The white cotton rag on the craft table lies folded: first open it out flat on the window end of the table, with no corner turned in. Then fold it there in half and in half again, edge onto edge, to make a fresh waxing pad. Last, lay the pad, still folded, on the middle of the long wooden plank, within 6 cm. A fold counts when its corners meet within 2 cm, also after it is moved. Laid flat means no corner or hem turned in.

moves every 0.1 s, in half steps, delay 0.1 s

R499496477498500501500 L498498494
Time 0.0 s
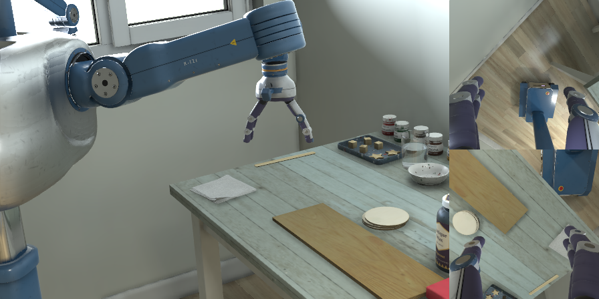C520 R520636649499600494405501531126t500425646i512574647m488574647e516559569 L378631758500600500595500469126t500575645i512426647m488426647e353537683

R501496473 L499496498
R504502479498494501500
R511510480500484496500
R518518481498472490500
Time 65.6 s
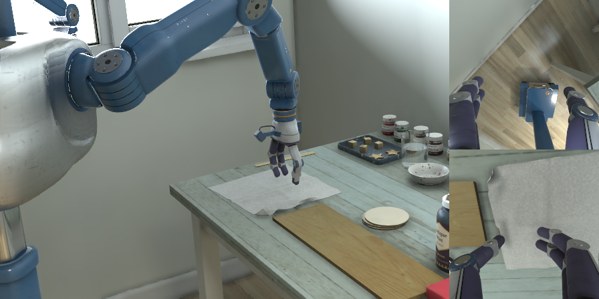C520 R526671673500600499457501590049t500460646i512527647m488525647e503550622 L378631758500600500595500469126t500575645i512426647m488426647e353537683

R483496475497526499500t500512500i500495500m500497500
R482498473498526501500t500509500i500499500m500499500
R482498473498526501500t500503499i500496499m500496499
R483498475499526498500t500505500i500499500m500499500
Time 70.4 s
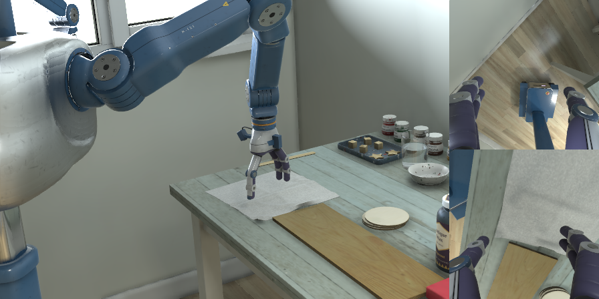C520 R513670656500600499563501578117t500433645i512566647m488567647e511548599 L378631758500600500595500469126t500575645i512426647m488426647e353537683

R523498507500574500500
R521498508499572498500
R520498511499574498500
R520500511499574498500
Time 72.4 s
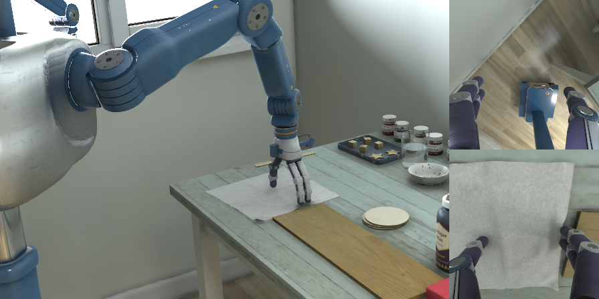C520 R526682672500600499551499414118t500432645i512566647m488567646e503556626 L378631758500600500595500469126t500575645i512426647m488426647e353537683

R492508506
R492508512
R495504518
R499500527
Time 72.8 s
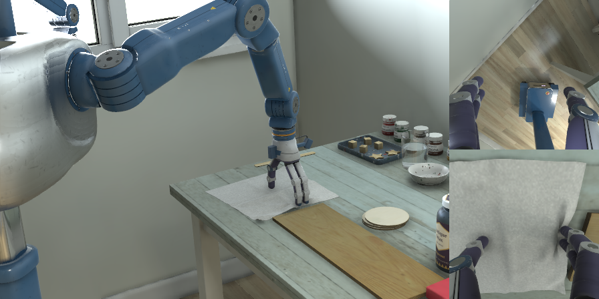C520 R525684675500600499551499414118t500432645i512566647m488567646e501558629 L378631758500600500595500469126t500575645i512426647m488426647e353537683

R500498530
R500498530
R499498529
R499498513
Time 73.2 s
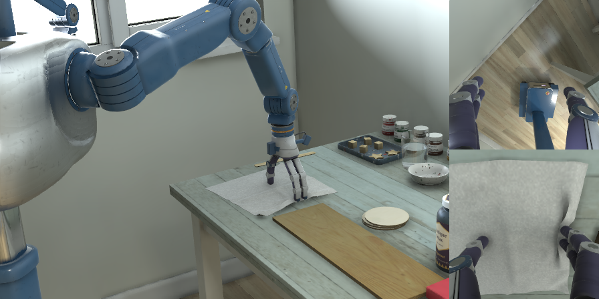C520 R525684683500600499551499414118t500432645i512567647m488567646e497561636 L378631758500600500595500469126t500575645i512426647m488426647e353537683

R500496500
R503480492
R506464493
R513448499
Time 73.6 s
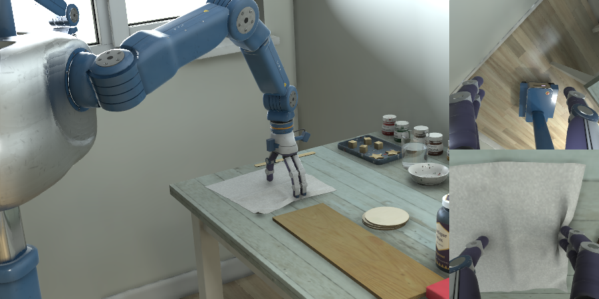C520 R525683685499600499552499414118t500432645i512567647m488567646e496561637 L378631758500600500595500469126t500575645i512426647m488426647e353537683

R520438502
R526446504
R524460505
R516478502502500499500
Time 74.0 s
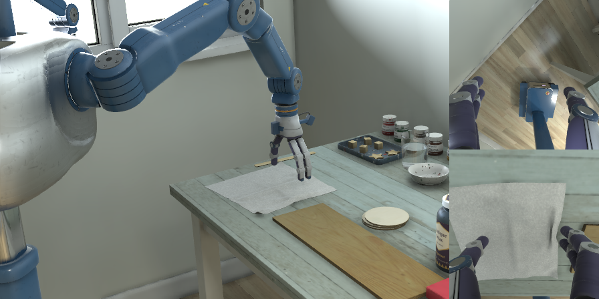C520 R529671687500600499551500414118t500432645i512567647m488567646e497555634 L378631758500600500595500469126t500575645i512426647m488426647e353537683

hold
hold
hold
R498498486497502499500t500513500i500488500m500488500
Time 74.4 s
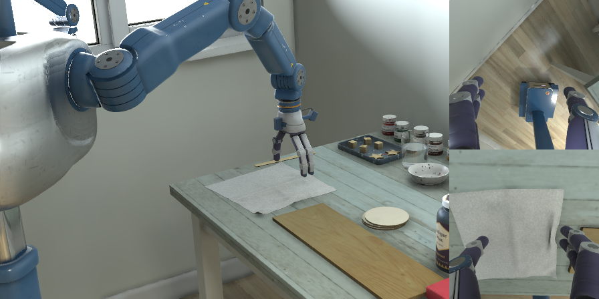C520 R530670688499600500552500414118t500432645i512567647m488567646e497555633 L378631758500600500595500469126t500575645i512426647m488426647e353537683

R496500480
R497500477497500497500t500511500i500489500m500488500
R496500476t500505500i500489500m500488500
R496500476t500504500i500488500m500488500
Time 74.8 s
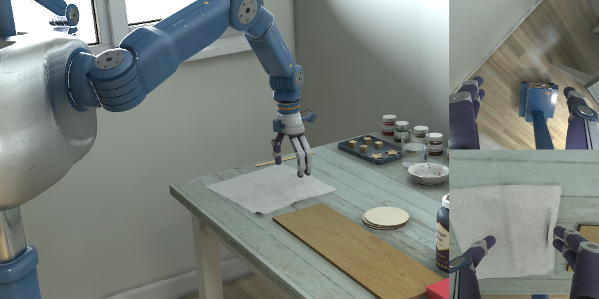C520 R530670686500600499552499414095t500444646i512556647m488556646e497554633 L378631758500600500595500469126t500575645i512426647m488426647e353537683

R495502478497502497500t500504500i500488500m500488500
R498504479497500497500t500506500i500488500m500488500
R496508482t500508500i500488500m500488500
R496510482497500499500t500509500i500488500m500488500
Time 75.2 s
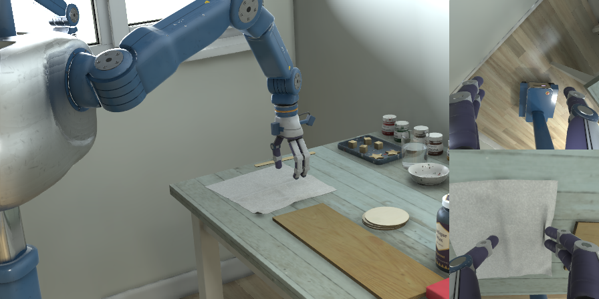C520 R529672683501600497552497415073t500450646i512540647m488540647e498553631 L378631758500600500595500469126t500575645i512426647m488426647e353537683

R497510484497500497500t500509500i500489500m500489500
R498510486497500497500t500509500i500495500m500495500
R499512487t500511500i500495500m500496500
R499512487t500512500
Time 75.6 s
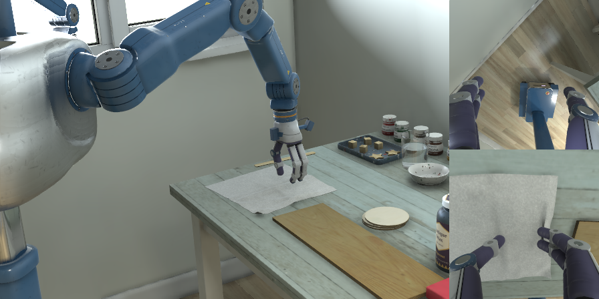C520 R528675681502600495552495415051t500461646i512529647m488529647e498555632 L378631758500600500595500469126t500575645i512426647m488426647e353537683

R500512489497500497500t500502499i500496499m500497499
R500512489t500504499i500495499m500495499
R500512489i500499500m500499500
R499512487t500506499i500498500m500498500
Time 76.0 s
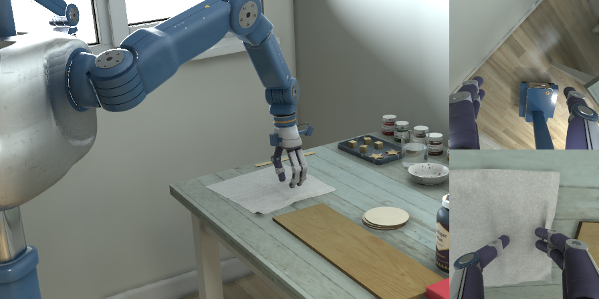C520 R528678680503600494553493415040t500468645i512525646m488525646e497557634 L378631758500600500595500469126t500575645i512426647m488426647e353537683

R499512487t500503501i500502501m500502501
R500510489i500502500
R500512491
R499512492
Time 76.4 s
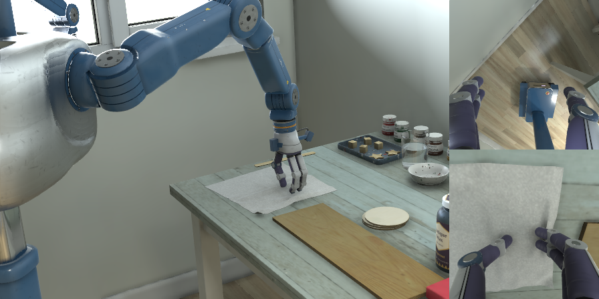C520 R528681680503600494552493415037t500472646i512526647m488526647e497559635 L378631758500600500595500469126t500575645i512426647m488426647e353537683

R499512492
R501504493499500498500
Rt500499500
hold
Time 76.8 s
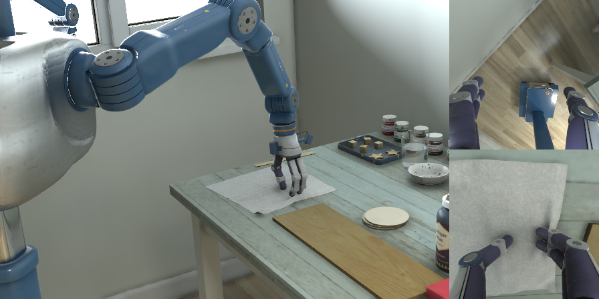C520 R527683680503600494553494415037t500473645i512527646m488527647e497561636 L378631758500600500595500469126t500575645i512426647m488426647e353537683

Rt500498500
Ri500506500m500505500
Ri500507501m500507501
Ri500507501m500507501
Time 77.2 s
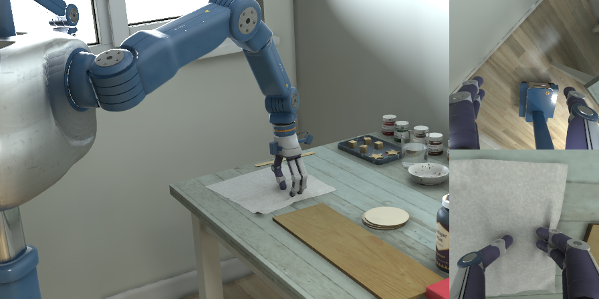C520 R528683680503600494553494415038t500473645i512528646m488528647e497561636 L378631758500600500595500469126t500575645i512426647m488426647e353537683

R500502491i500507501m500507501
Ri500507501m500507501
Ri500507501m500507501
Ri500507500m500507500
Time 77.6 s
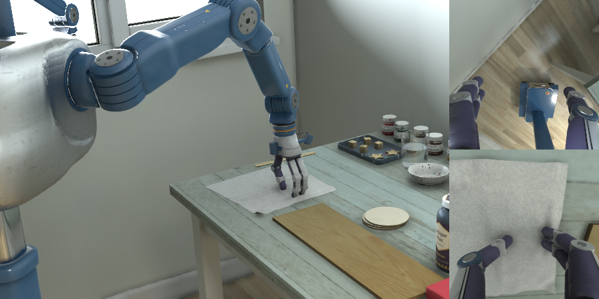C520 R527683680503600495553494415048t500473645i512538648m488537648e497561636 L378631758500600500595500469126t500575645i512426647m488426647e353537683

Ri500507500m500507500
Ri500507500m500507500
Ri500507500m500507500
Ri500507500m500507500
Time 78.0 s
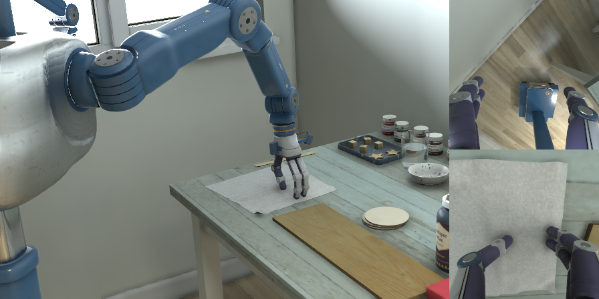C520 R527683680503600495553494415055t500473645i512545648m488544649e497561636 L378631758500600500595500469126t500575645i512426647m488426647e353537683

Ri500507500m500507500
Ri500506500m500507500
Ri500505500m500506500
Ri500504500m500505500
